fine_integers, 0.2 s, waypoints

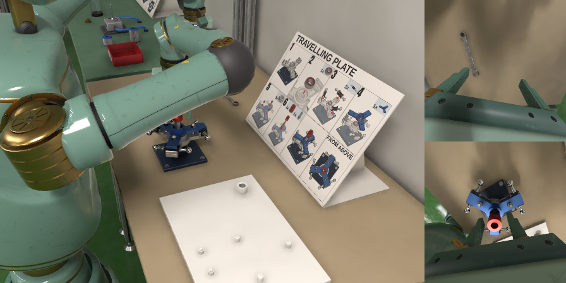R 388 69 118, 0 0 -100, 95 -31 0, 49. L 553 361 140, 0 0 -100, -95 32 0, 110. Base. Camera 107 -796 640, 33 76 -56, 92 -40 0
38765,6887,11816,-25375,-18496,11,4918,55341,36133,13990,-18381,25471,-6,11000,0,0,0

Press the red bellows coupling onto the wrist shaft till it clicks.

38765,6887,12416,-25347,-18508,-96,5318,55341,36195,13991,-18446,25428,0,11000,0,-6,2
